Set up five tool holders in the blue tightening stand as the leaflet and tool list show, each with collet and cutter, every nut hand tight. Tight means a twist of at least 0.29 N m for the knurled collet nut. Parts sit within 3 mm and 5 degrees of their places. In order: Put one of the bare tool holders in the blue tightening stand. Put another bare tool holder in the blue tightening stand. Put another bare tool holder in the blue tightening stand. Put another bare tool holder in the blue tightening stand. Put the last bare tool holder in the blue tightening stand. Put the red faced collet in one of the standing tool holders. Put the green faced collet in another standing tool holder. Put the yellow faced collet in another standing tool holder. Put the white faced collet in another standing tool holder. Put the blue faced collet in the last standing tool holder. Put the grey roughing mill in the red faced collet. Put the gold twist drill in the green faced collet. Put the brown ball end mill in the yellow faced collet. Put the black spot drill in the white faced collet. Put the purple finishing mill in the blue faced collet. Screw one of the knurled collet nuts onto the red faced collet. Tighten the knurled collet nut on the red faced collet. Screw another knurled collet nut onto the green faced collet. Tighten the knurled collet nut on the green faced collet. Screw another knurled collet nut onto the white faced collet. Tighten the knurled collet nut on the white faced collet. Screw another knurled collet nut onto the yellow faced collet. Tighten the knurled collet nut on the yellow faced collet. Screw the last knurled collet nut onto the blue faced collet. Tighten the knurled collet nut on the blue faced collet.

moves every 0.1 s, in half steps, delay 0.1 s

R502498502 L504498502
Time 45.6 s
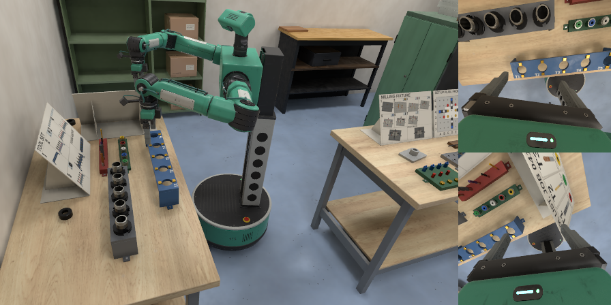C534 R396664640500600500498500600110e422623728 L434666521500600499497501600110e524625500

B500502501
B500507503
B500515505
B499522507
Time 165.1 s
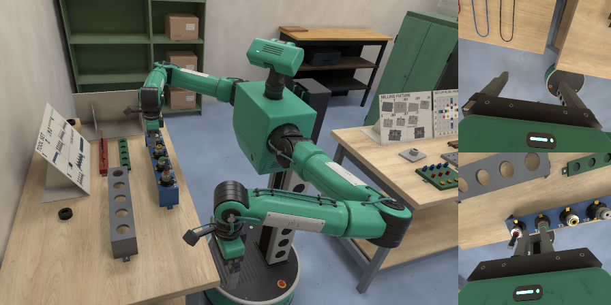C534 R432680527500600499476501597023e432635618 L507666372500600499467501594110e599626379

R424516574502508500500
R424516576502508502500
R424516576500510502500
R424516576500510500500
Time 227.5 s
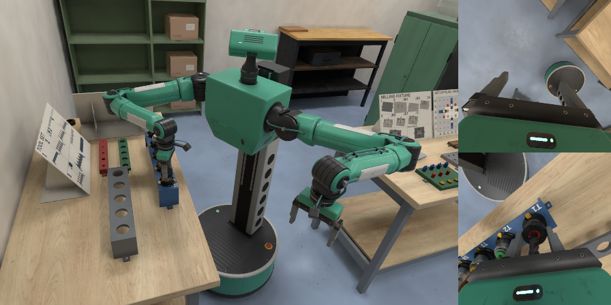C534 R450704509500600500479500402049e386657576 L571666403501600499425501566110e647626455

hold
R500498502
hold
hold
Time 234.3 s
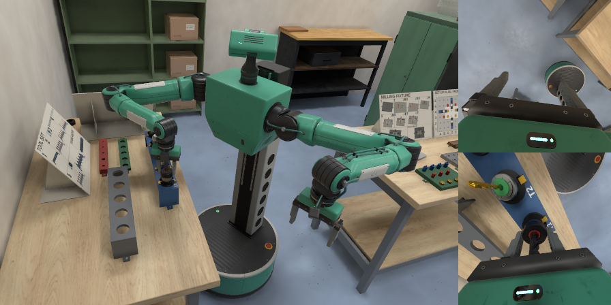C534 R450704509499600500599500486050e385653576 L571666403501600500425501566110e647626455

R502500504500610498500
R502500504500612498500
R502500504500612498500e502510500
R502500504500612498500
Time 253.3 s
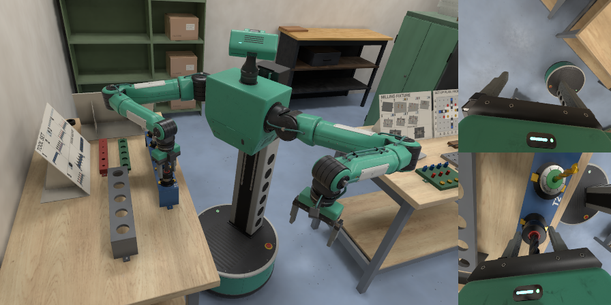C534 R450705509500600500569500572057e385652576 L571666403501600499425501566110e647626455

R500498502500500500460
R500498502500500500460
R502498504500500500490
R502498504500524500490
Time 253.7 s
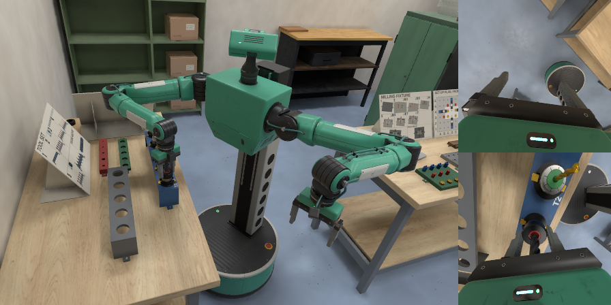C534 R450705509500600500569500572049e385652575 L571666403501600499425501566110e647626455

R500498504500566500490
R500498504500598500500
R500498504500612500500
R502500504500612500500
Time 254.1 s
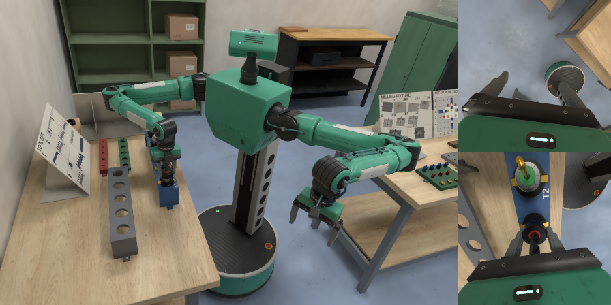C534 R450705509500600500596500529049e385653576 L571666403501600499425501566110e647626455

R502500504500614500500
R502500502500612500500e502504496
R500498502500614498500
R500498502500612498500
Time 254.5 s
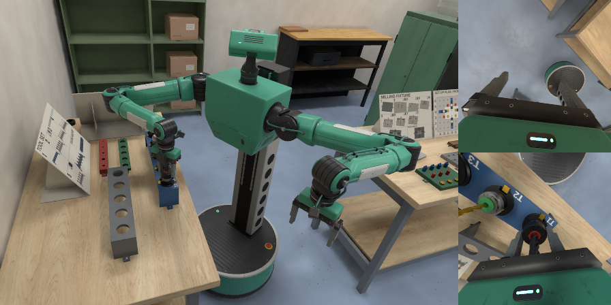C534 R450705509500600500587500450050e385655576 L571666403501600499425501566110e647626455

R500500502500612500500
R500500502500610500500
R500500502500614500500
R500498502500588500500e502502496
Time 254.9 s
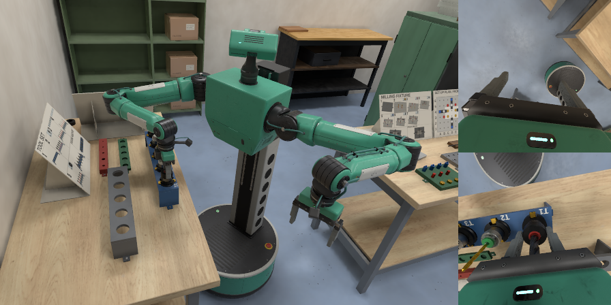C534 R450705509500600500524500403049e386657576 L571666403501600499425501566110e647626455

R500500504500546500500
hold
hold
R498498504500502500510
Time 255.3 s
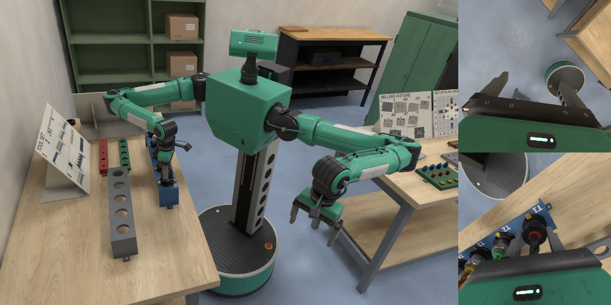C534 R450705509500600500494500400049e386657576 L571666403501600500425501566110e647626455

hold
hold
hold
hold
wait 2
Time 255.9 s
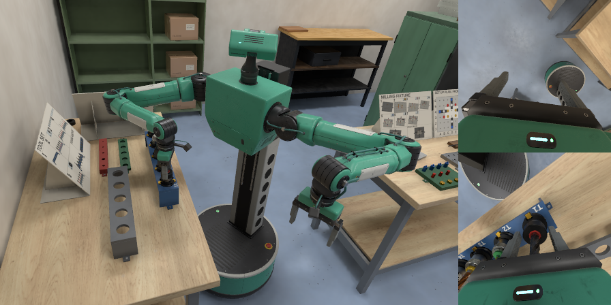C534 R450705509500600500494500400060e386657576 L571666403501600499425501566110e647626455

R500498502
R500484502
R500466502
R500438504
R500414504
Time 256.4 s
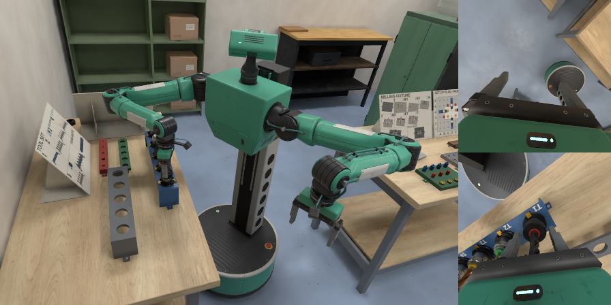C534 R450702509500600500494500400060e385656576 L571666403501600499425501566110e647626455

R500404504
R500406502e499432490
R500428502e500426498
R500454502e502452498
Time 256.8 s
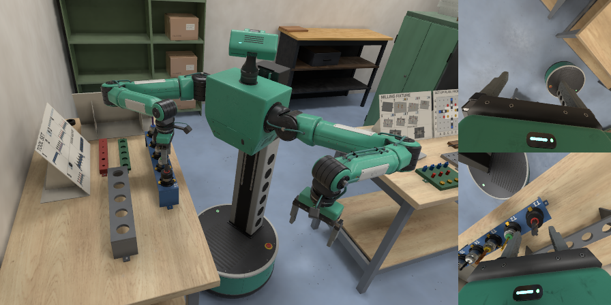C534 R450683509500600500493500400060e385644574 L571666403501600499425501566110e647626455

R500480504e502484498
Re500496500
hold
hold
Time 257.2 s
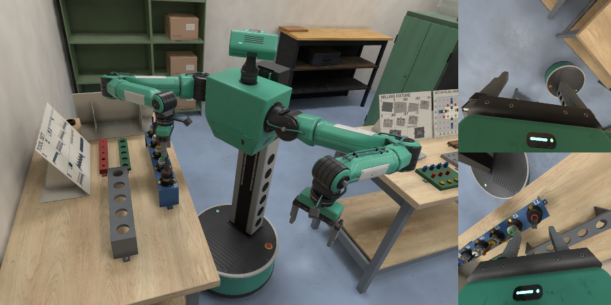C534 R450677509500600500494500400060e385637574 L571666403501600499425501566110e647626455

hold
B497497502
B493491504
R500496506500500500500 B487484507
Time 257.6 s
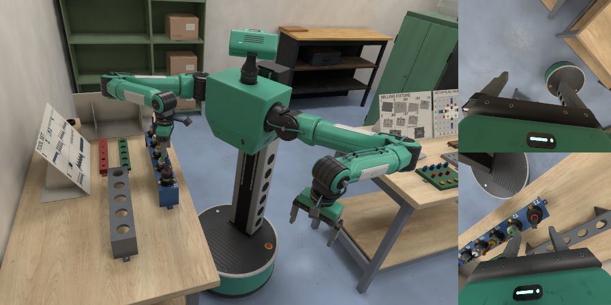C534 R450677509500600500494500400060e385637575 L572666403501600500424501566110e648626456

B482478510
B477472514
B473467516
B468462518
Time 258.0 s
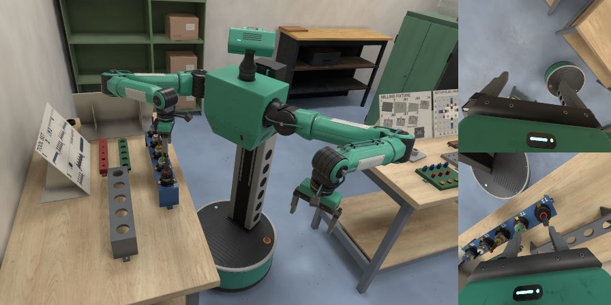C534 R450676518500600500497500400060e383637582 L574666416501600500423501563110e649626470

B465457520
B462453523
B459450524
B457448525
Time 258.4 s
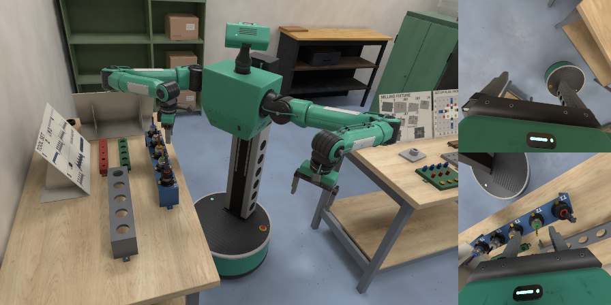C534 R450676536500600500503500400060e379637595 L580666441501600500419501558110e651626500

B456445526
B456444526
B455444526
B455445527
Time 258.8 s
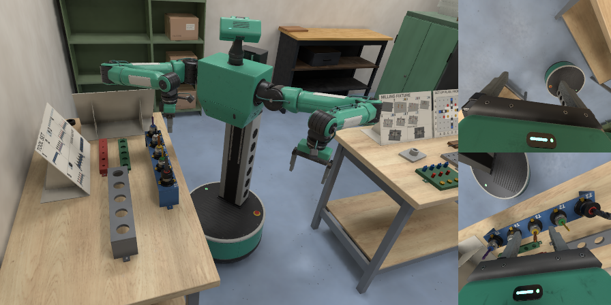C534 R447676559500600500510500401060e372637612 L585666474501600500415501552110e651626538

B456446526
B458448525
B460451523
B464455521
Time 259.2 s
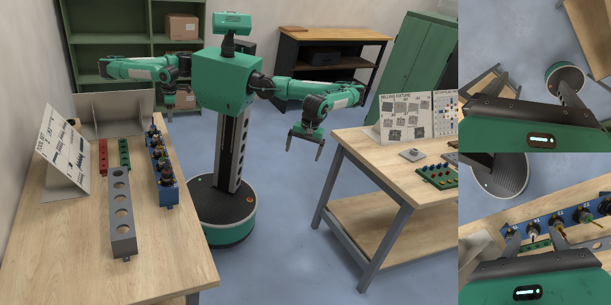C534 R444676581500600500518500402060e365637628 L587666508501600500411501545110e648626576

B467459519
B471464518
B474469515
B479475512
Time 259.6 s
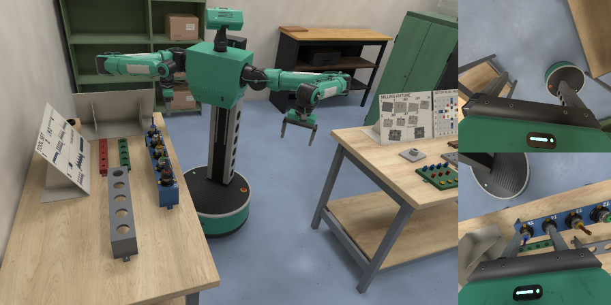C534 R439676598500600500524500403060e358637640 L586666533501600500408501540110e644626605

B484481509
B490488506
B495494503
hold
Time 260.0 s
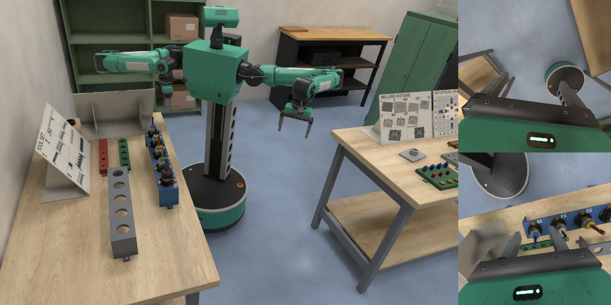C534 R436676606500600500527500404060e354637646 L585666546501600499407501537110e641625619

hold
hold
hold
hold
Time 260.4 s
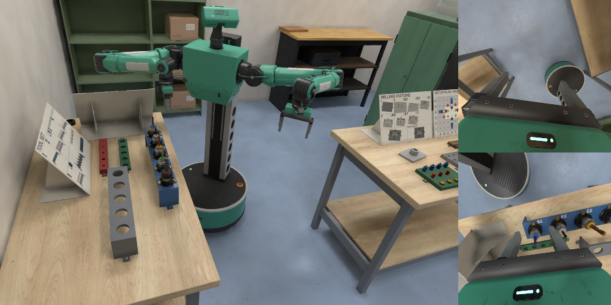C534 R437677606500600500527500404060e354637646 L586666546501600500407501537110e641626620

hold
hold
R498482502500494500500
R494462504500488500500
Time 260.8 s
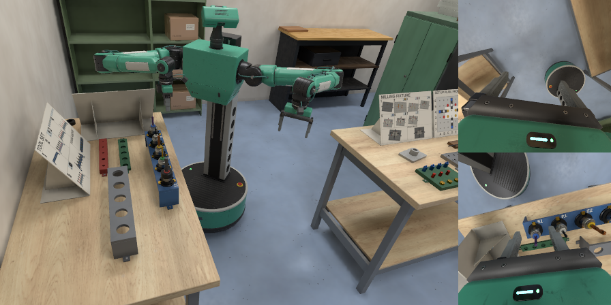C534 R436676606500600500527500404060e354637646 L586666546501600500407501537110e641626620

R478438509500478500500e491448522
R457424516500470500500e482436541
R431436523500466500500e465450568
R409464527500464500508e454476588
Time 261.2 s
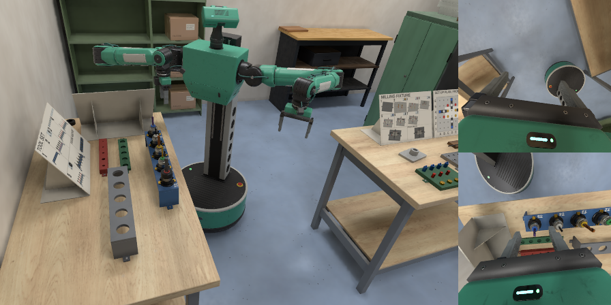C534 R432664608500600500541500409060e352628651 L586666546501600500407501537110e641626620

R394490529500464500500e451504596
R392504531500464500500
R392512531500464500500
R392510531500464502500
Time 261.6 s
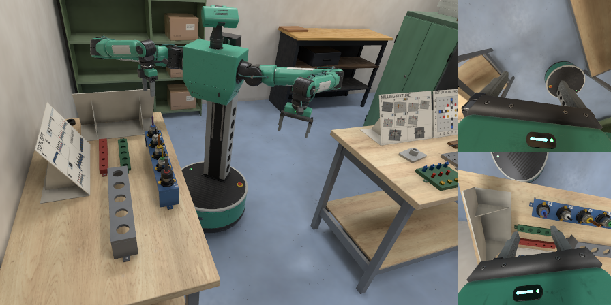C534 R411661613501600500564500423068e341628671 L586666546501600500407501537110e641626620

R394512531500464502500
R394512531500462502500
R394512531500462500500
R392510531500464500500
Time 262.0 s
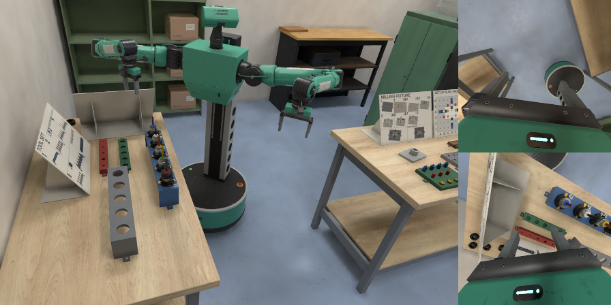C534 R388663619500600500583500444068e335635692 L586666546501600500407501537110e641626620

R392510529500464502500
R394512529500464502500e501506568
R394512529500464500500
R394510529500462500500
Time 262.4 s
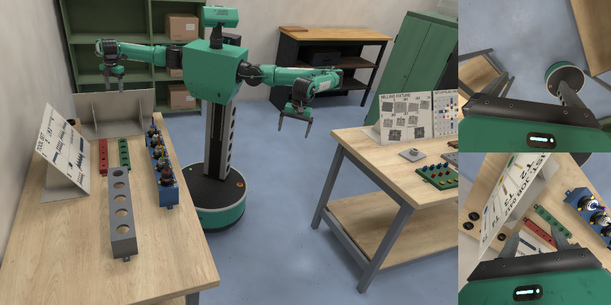C534 R365666625500600500595500468068e334638709 L586666546501600500407501537110e641626620

R394512531500462502500
R394512529500464502500
R394510529500464502500
R394510529500464500500
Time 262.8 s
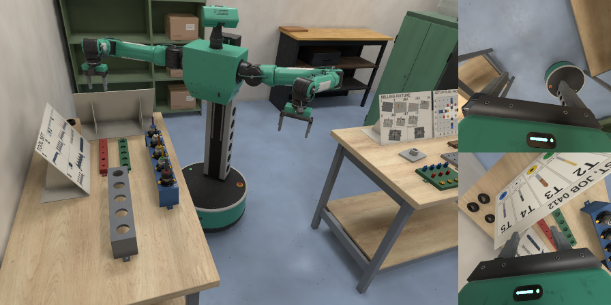C534 R342669632501600500600499495068e335640721 L586666546501600500407501537110e641626620

R394512529500462500500
R394512529500462502500
R394512529498464502500
R396514529498464502500
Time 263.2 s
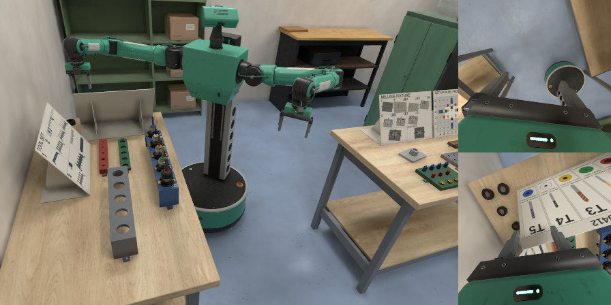C534 R318672638501600501598499522068e336641726 L586666546501600500407501537110e641626620

R397522527500462502500
R399528525500462500500
R403538523500464500500
R407548523500464502500e497500480 Le498496498
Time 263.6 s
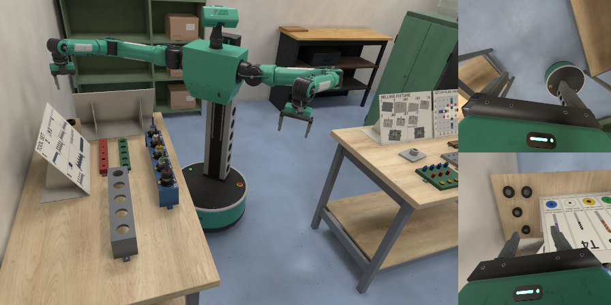C534 R296677644501600500588499548068e336642725 L586666546501600500407501537110e641626620

R415562522500464502500
R423572520498462502500
R435584517498462502500
R445590513500464502500
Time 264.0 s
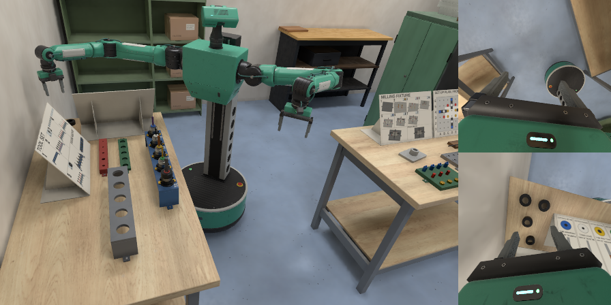C534 R277690649501600500572499569068e335643721 L585666546501600500407501537110e641626620

R458598508500464502500
R470604504498464502500
R480604503498464502500
R490598501500468500500
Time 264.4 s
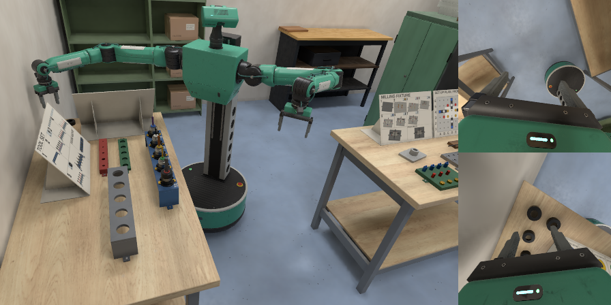C534 R267711652500600500551500586068e335648715 L585666546501600500407501537110e641626620

R496574500500476500500
R500550500500484502500
R502528502500492502500
R504514502
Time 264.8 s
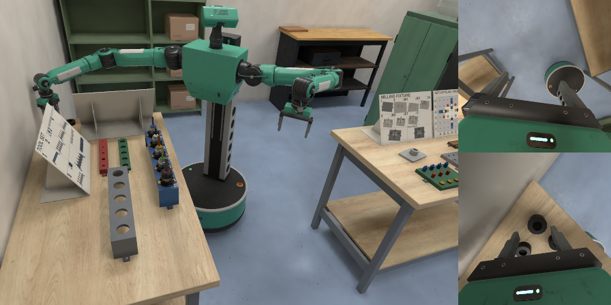C534 R265728652500600500534500594068e335653711 L585666546501600500407501537110e641626620

R502506500
R502504500
hold
hold
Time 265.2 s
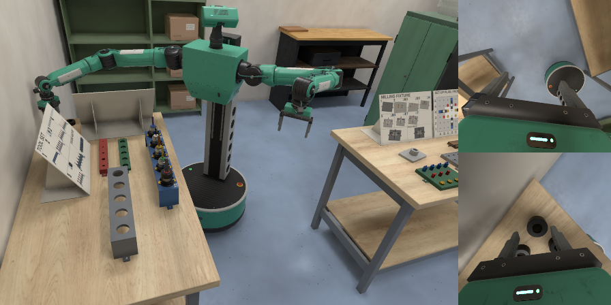C534 R265730652500600500533500595068e335654710 L585666546501600500407501537110e641626620

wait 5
R502496500
hold
hold
hold
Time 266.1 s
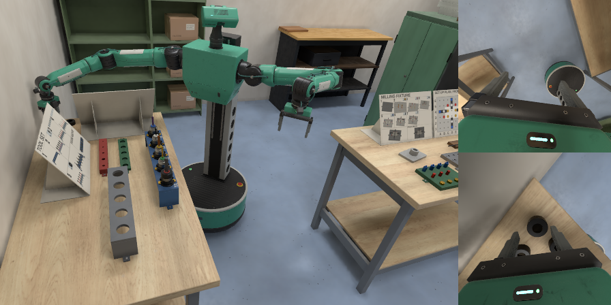C534 R265730652500600500533500594068e335654710 L585666546501600500407501537110e641626620

R504506506498500500500
R505514510
R505524510
R504530506
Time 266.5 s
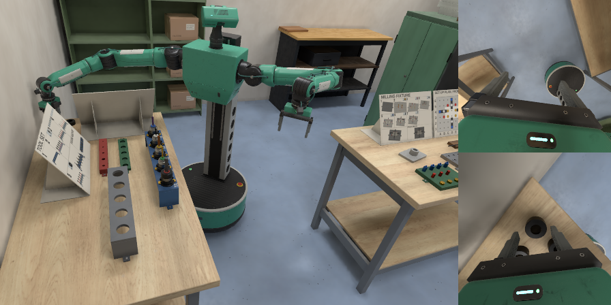C534 R266732653500600500533501594068e335654711 L585666546501600500407501537110e641626620

R502526502
R502516500
hold
R502500502
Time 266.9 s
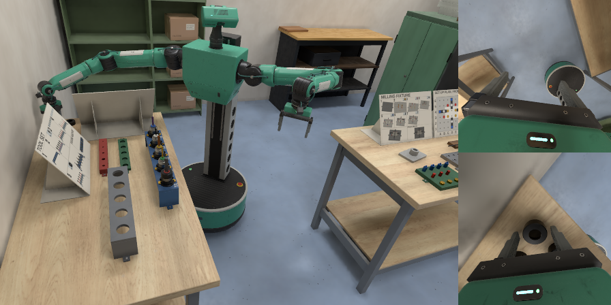C534 R266738653500600500533500594068e335656710 L585666546501600500407501537110e641626620

R500498502500500500460
R500498500500500500460
R502498500500498500460
R502498500500498500490
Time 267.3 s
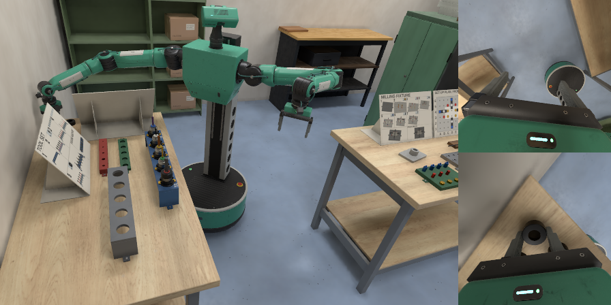C534 R266738653500600500533500594049e335656710 L585666546501600500407501537110e641626620

R502496502500500500490
R502496502500500500490
hold
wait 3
R502480500e500488502
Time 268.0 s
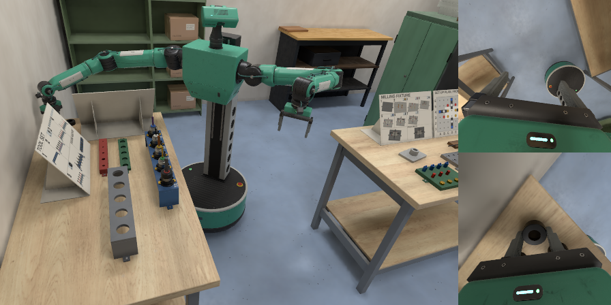C534 R266738653500600500532500595049e335656710 L585666546501600500407501537110e641626620

R502458500e498480506
R504426500500496500500e497470514
R506400500500492500500e499468522
R510388497500490500500
